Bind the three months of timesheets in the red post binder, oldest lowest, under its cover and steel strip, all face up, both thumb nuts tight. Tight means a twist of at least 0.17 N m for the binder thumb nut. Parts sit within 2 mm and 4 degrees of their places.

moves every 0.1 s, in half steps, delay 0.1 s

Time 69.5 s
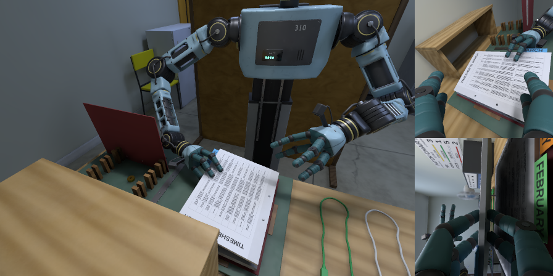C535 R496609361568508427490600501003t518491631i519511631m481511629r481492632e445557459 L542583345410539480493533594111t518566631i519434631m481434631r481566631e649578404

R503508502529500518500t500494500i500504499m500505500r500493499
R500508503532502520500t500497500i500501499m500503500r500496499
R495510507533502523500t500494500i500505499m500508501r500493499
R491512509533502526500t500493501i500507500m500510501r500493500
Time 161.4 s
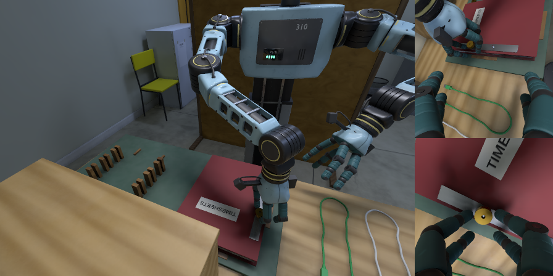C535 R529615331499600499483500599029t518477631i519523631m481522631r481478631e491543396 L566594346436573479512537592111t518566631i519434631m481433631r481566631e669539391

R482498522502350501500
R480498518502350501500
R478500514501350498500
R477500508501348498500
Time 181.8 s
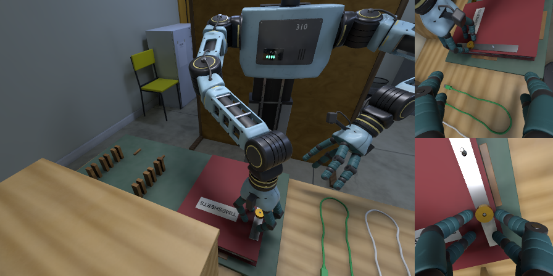C535 R521615326500600500578500438029t518477631i519523631m481521631r481479631e492544396 L565594346436573479512537592111t518566631i519434631m481433631r481566631e669539391

R521498498500358500500
R523498502500348500500r500499500
R524498505500346500500r500499500
R522500511500344500500
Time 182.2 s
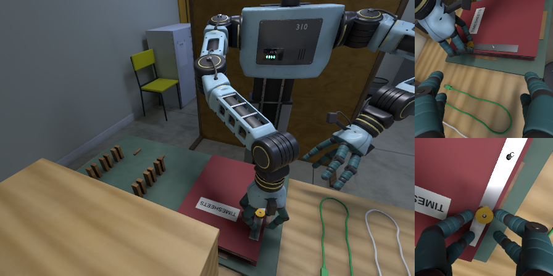C535 R525615326500600500600500509029t518478631i519523631m481522631r481478631e496543395 L566594346436573479512537592111t518566631i519434631m481433631r481566631e669539391

R520500517500344500500
R518498520500344500500
R513498524500344500500
R507498525500344500500
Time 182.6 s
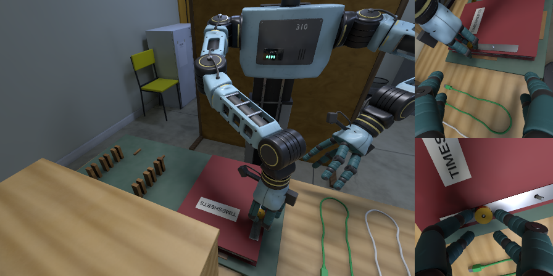C535 R528615327500600500557500582029t518478631i519523631m481522631r481477631e496543395 L566594346436573479512537592111t518566631i519434631m481433631r481566631e669539391

R503498527500344500500
R496498526500344500500
R491498526502342501500
R485500524502342501500
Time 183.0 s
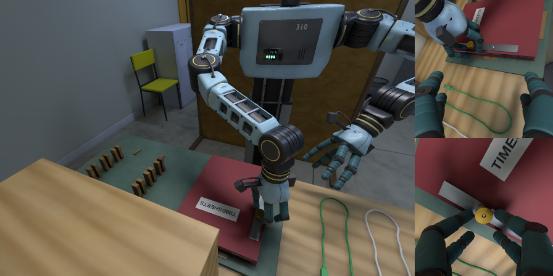C535 R529615331500600499474500597029t518478631i519523631m481522631r481477631e491543396 L566594346436573479512537592111t518566631i519434631m481433631r481566631e669539391

R484500523503344500500
R479500519501344498500
R477498515501344498500
R474498509500344500500
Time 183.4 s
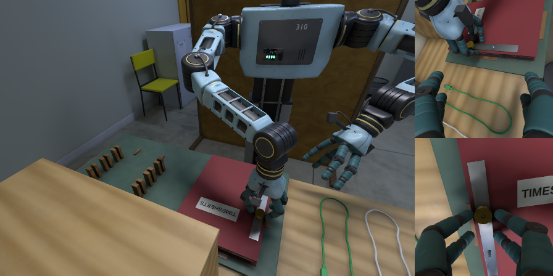C535 R526615334500600500409500542029t518478631i519523631m481522631r481477631e486542397 L566594346436573479512537592111t518566631i519434631m481433631r481566631e669539391

R474498501500344500500
R478498499500370500500
R486498500500416500500
R494500501500468500500
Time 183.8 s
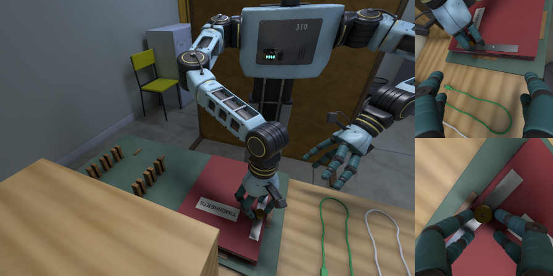C535 R523615334500600500407500464029t518478631i519523631m481522631r481477631e483541398 L565594346436573479512537592111t518566631i519434631m481433631r481566631e669539391

R502500504500514500500
R504500505500532500500
hold
R500498503500514500500
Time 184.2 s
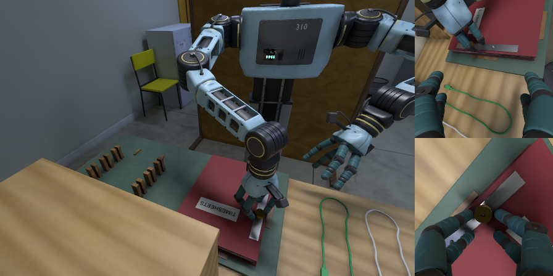C535 R523615335500600500406500466029t518478631i519523631m481522631r481477631e483541398 L565594346436573479512537592111t518566631i519434631m481433631r481566631e669539391

hold
hold
hold
Rt500506500i500494500m500494500r500506500
Rt500503499i500495499m500495499r500504499
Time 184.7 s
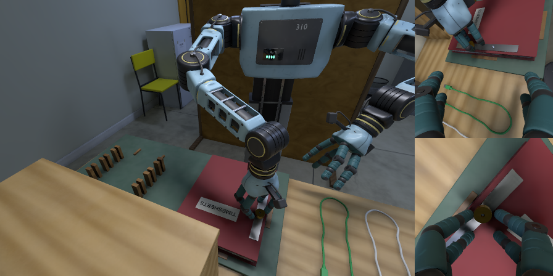C535 R523615335500600500405500470029t518478631i519523631m481522631r481477631e483541398 L565594346436573479512537592111t518566631i519434631m481433631r481566631e669539391

Rt500512496i500480493m500481493r500519493
Rt500521491i500469484m500469484r500531484
Rt500528485i500461474m500463475r500537475
Ri500462475m500475482r500525482
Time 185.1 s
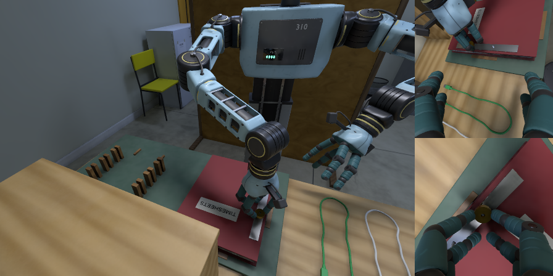C535 R523615335500600500405500469019t518482630i519516630m481506626r481494626e483541398 L566594346436573479512537592111t518566631i519434631m481433631r481566631e669539391

R499498504500504500500t500529485i500461474m500474482r500526482
R499498504500516500500t500528486
R502498504500532500500
R505498503500542500500
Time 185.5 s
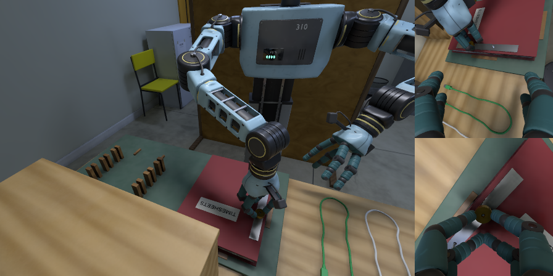C535 R523615335500600500404500473017t518483630i519516630m481505626r481495625e483541398 L566594346436573479512537592111t518566631i519434631m481433631r481566631e669539391

R507498505498546499500
R505498503498534499500
hold
hold
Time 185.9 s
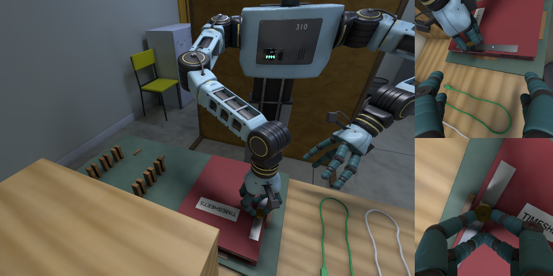C535 R524615335500600500400500495016t517483629i519516630m481505626r481495626e484541398 L566594346436573479512537592111t518566631i519434631m481433631r481566631e669539391

hold
hold
hold
R500498500500514500500
R501498498500526500500
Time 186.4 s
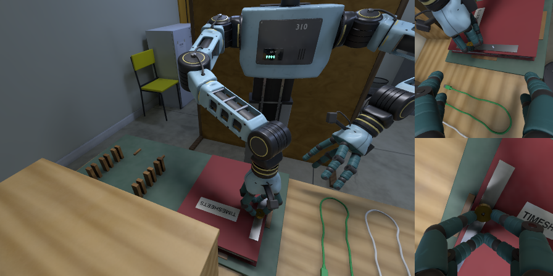C535 R524615335500600500400500497016t517483629i519516630m481505626r481495626e484541398 L565594346436573479512537592111t518566631i519434631m481433631r481566631e669539391

R503498500500536500500
R504498498500538500500
R503498500497530500500
Rt502527486i499461473m500474481
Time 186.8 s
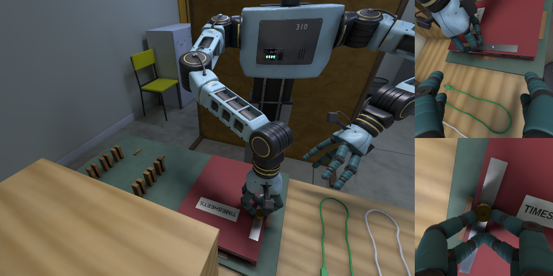C535 R525615335500600501401500515016t517483629i519516630m481505626r481495626e484541397 L566594346436573479512537592111t518566631i519434631m481433631r481566631e669539391

hold
Ri499461473
Ri499461473
Ri499461473
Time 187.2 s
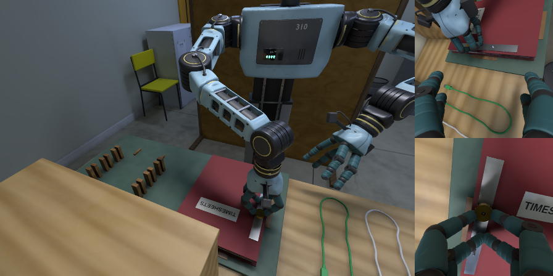C535 R525615335499600500402499519016t518483629i519516630m481505626r481495626e484542397 L566594346436573479512537592111t518566631i519434631m481433631r481566631e669539391

R497498498500508500500i499461473
R499496494500520500500i499461473
R502498494500534500500i499461473
R502498494498540499500i499460473
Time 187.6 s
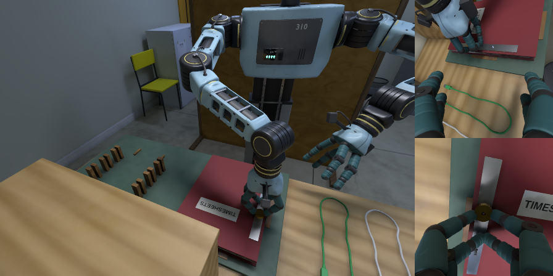C535 R526615335499600500403499525016t518483629i519516630m481505626r481495626e485542397 L566594346436573479512537592111t518566631i519434631m481433631r481566631e669539391

R502498494498536499500i499460473
R499498494498524499500i499460473
Ri499460473
Ri499460473
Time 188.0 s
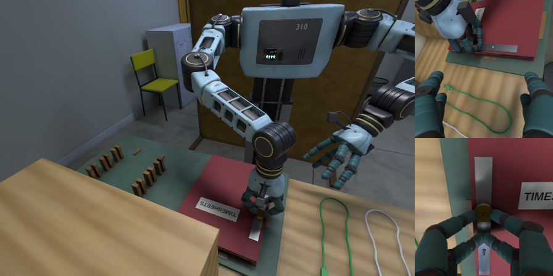C535 R527615335500600500409500541016t518483629i519516630m481505626r481495626e486542397 L566594346436573479512537592111t518566631i519434631m481433631r481566631e669539391

Ri499460473
Ri499460473
R495498497500504500500i499460473
R497498498500512500500i499460473
R500498497499520502500i498460473
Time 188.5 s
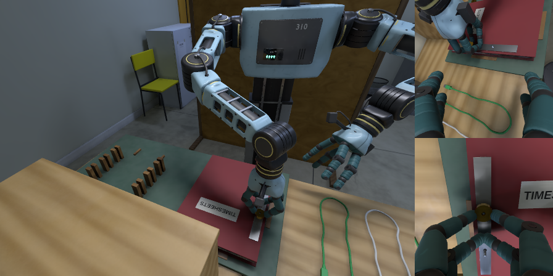C535 R527615335500600500410500543016t518483629i519516630m481505626r481495626e486542397 L566594346436573479512537592111t518566631i519434631m481433631r481566631e669539391

R500498497499528502500i498460473
R500498497497530500500i498460473
R498498496498522499500i498460473
R497498498i498460473
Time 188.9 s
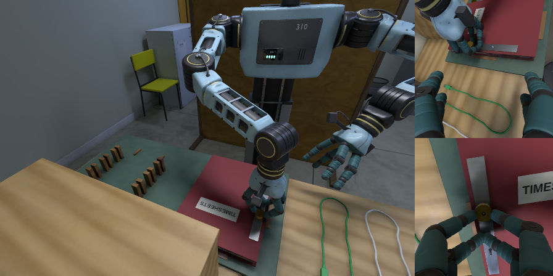C535 R527615334500600500416499554016t518483629i519516630m481505626r481495626e487542397 L566594346436573479512537592111t518566631i519434631m481433631r481566631e669539391

R496498499500506500500i498460473
Ri498460473
Ri498460473
Ri498460473
Rt500514495i499477490m500486492r500514492
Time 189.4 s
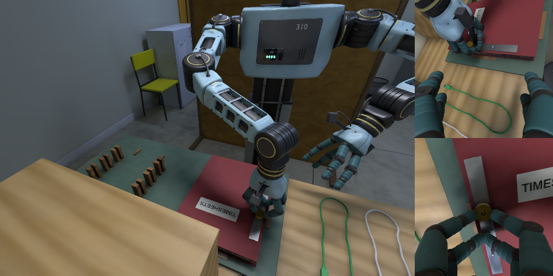C535 R527615334500600501418499557016t518483629i519516630m481505626r481495626e487542397 L566594346436573479512537592111t518566631i519434631m481433631r481566631e669539391

Rt500499500i500501500m500499500r500499500
Rt500498500i500502500m500502500r500498500
R496498499t501496500i500504500m500504500r500496500
Rt501492500i500509500m500514502r500488502
Rt501490500i500510500m500517503r500485503
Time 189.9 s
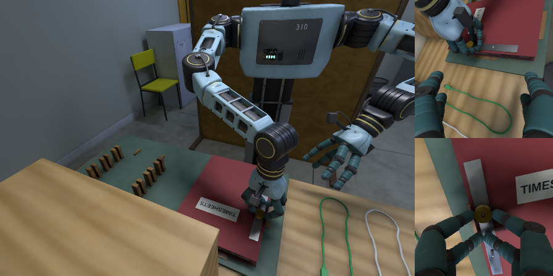C535 R527615334500600500418499558024t518479630i519520630m481508626r481491626e487542397 L565594346436573479512537592111t518566631i519434631m481433631r481566631e669539391

Rt500494501i500507501m500516504r500485504
Rt500498501m500511503r500489503
Rr500493502
Rm500504501
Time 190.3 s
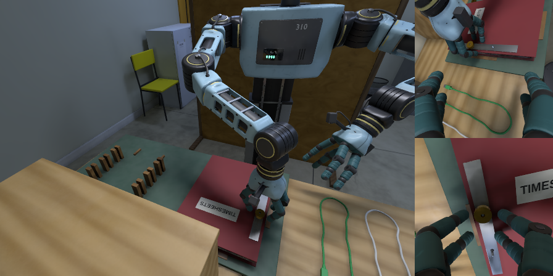C535 R527615334500600500418500558040t519472631i519528631m481525631r481475630e487542397 L565594346436573479512537592111t518566631i519434631m481433631r481566631e669539391

R499496504
R499490504
R493478503500498500500r500499500
R487460501500492500500
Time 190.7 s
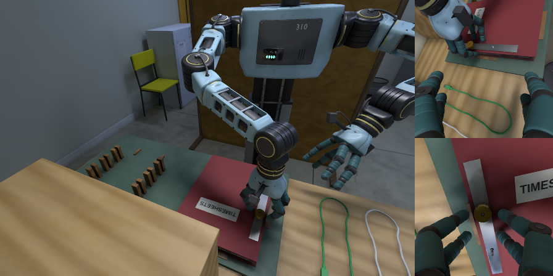C535 R527614334500600500418499558040t519472631i519528631m481527631r481473631e486542397 L566594346436573479512537592111t518566631i519434631m481433631r481566631e669539391

R464446499500478500500
R434438497501456498500
R401442498502436497500
R374450498502418497500
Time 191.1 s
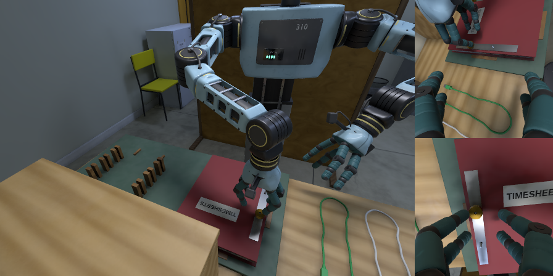C535 R521606333500600500411500545040t519472631i519528631m481528631r481472631e482538397 L566594346435573479512537592111t518566631i519434631m481433631r481566631e669539391

R356458502504410498500
R349464505504404498500
R347468508503404500500
R347470511501404498500
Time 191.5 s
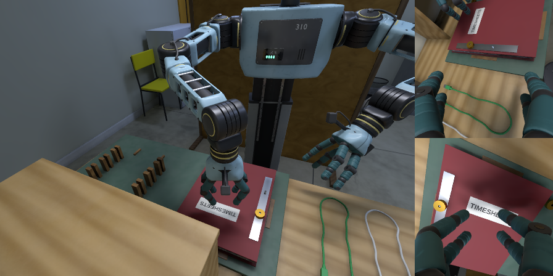C535 R498600334501600502400501497040t519472631i519528631m481528631r481472631e470534402 L565594346436573479512537592111t518566631i519434631m481433631r481566631e669539391

R349470512500404500500
R350470513498406499500
R357472514497410500500
R369474514497416500500
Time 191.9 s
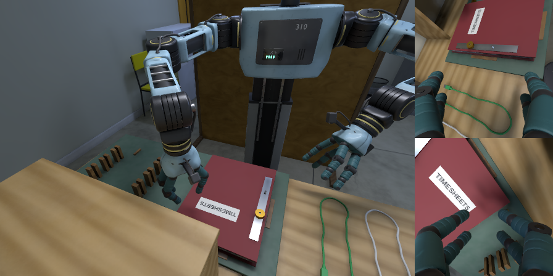C535 R474595335501600502415502447040t519472631i519528631m481528631r481472631e461532409 L565594346436573479512537592111t518566631i519434631m481433631r481566631e669539391

R392478514496430502500
R420482512497448500500
R450488508497468500500
R475494504
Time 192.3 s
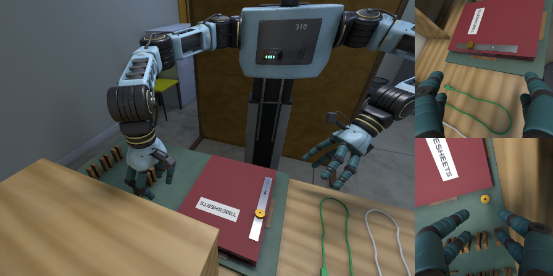C535 R457592337500600500441500420040t519472631i519528631m481528631r481472631e456530413 L565594346436574479512537592111t518566631i519434631m481433631r481566631e669539391

hold
hold
R500498503
hold
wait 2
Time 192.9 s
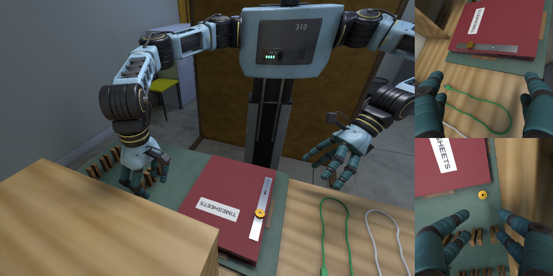C535 R454592337500600500444500417040t519472631i519528631m481528631r481472631e455530414 L565594346436574479512537592111t518566631i519434631m481433631r481566631e669539391

R503498502
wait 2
R503514502
R503530502
R503556502
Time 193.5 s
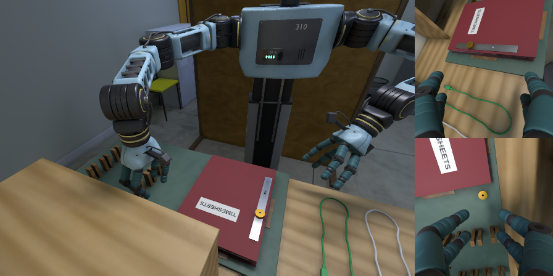C535 R455592337500600500444500417040t519472631i519528631m481528631r481472631e456530414 L565594346436574479512537592111t518566631i519434631m481433631r481566631e669539391

R502574504
R504588505
R504592505500498500500
R504592505
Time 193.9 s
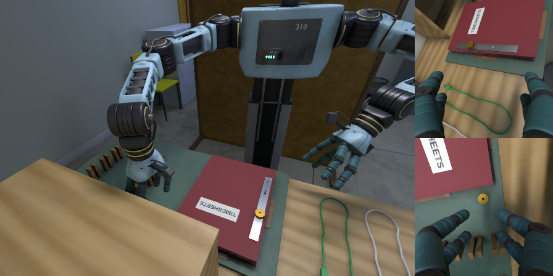C535 R455603337500600500444500417040t519472631i519528631m481528631r481472631e457534413 L565594346436574479512537592111t518566631i519434631m481433631r481566631e669539391

R504588505
R504574505499500502500
R502558504
R500538503
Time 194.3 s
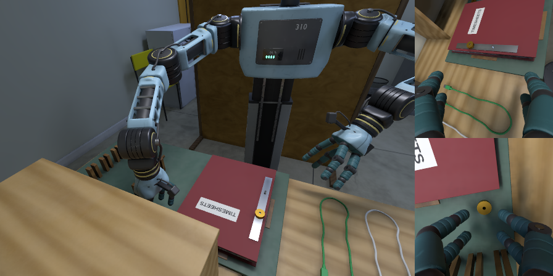C535 R455617337500600501445501417040t519472631i519528631m481528631r481472631e461541411 L565594346436574479512537592111t518566631i519434631m481433631r481566631e669539391

R500524503
R500512503
hold
hold
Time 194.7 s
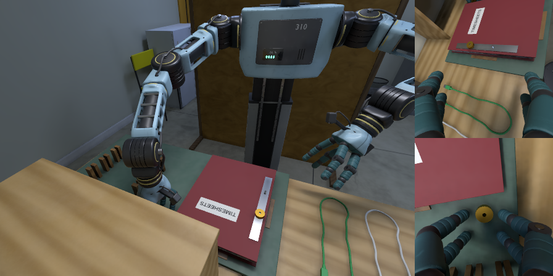C535 R455622337500600500445500417040t519472631i519528631m481528631r481472631e463543410 L565594346436574479512537592111t518566631i519434631m481433631r481566631e669539391

Rt500506500i500493500m500494500r500506500
Rt500504499i500495499m500495499r500504499
Rt500512497i500480494m500481494r500519495
Rt500522491i500466484m500466484r500533485
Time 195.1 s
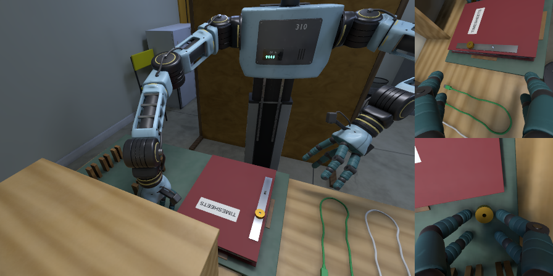C535 R455623337500600500445500417031t519476631i519524631m481523631r481476631e463543410 L565594346436574479512537592111t518566631i519434631m481433631r481566631e669539391

Rt500528487i500459475m500460476r500541476
Ri500465478m500471482r500529482
Rt500526488i500463477
hold
